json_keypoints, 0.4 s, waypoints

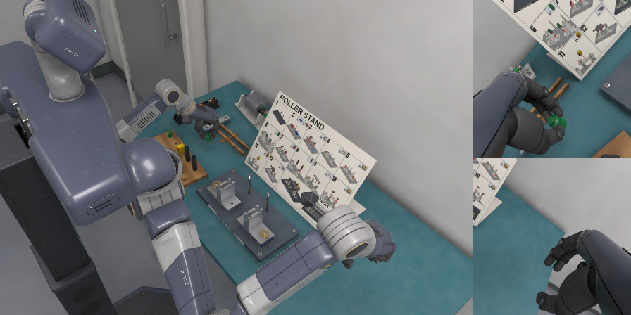R 369 -519 368, 0 0 -100, 100 0 0, 37, tips 15 21 124, 24 73 125, 6 73 125, -10 41 66, -22 39 60. L 467 187 136, 0 0 -100, -96 29 1, 9, tips 15 -33 124, 24 -57 125, 6 -58 125, -10 -42 56, -22 -42 51. Base. Camera -109 -733 1130, 42 56 -71, 79 -61 0
{"right": {"points": [369.5, -519.9, 487.9, 340.9, -519.5, 367.9, 397.9, -519.5, 367.9], "thumb": [14.5, 20.8, 124.2], "index": [23.7, 72.6, 125.4], "middle": [6.0, 72.9, 124.9], "ring": [-9.9, 40.6, 65.7], "little": [-21.5, 39.0, 59.5]}, "left": {"points": [467.4, 186.4, 256.1, 453.0, 191.2, 136.2, 480.8, 182.7, 136.0], "thumb": [14.9, -33.4, 123.9], "index": [23.6, -57.2, 125.2], "middle": [5.7, -57.8, 125.3], "ring": [-10.4, -42.4, 55.9], "little": [-21.9, -41.8, 50.6]}, "base": [0.0, 0.0, 0.000]}

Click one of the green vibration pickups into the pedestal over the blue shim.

{"right": {"points": [369.4, -520.1, 488.0, 340.7, -519.6, 368.0, 398.0, -519.6, 368.0], "thumb": [14.7, 20.8, 124.3], "index": [23.6, 73.1, 125.0], "middle": [6.7, 72.1, 125.1], "ring": [-9.9, 40.6, 65.8], "little": [-21.3, 39.0, 59.6]}, "left": {"points": [466.4, 83.3, 258.0, 456.6, 83.8, 138.0, 476.4, 81.2, 138.1], "thumb": [17.9, -59.5, 112.8], "index": [20.8, -43.0, 119.1], "middle": [5.0, -43.9, 118.3], "ring": [-10.6, -42.5, 55.7], "little": [-21.5, -41.8, 50.5]}}
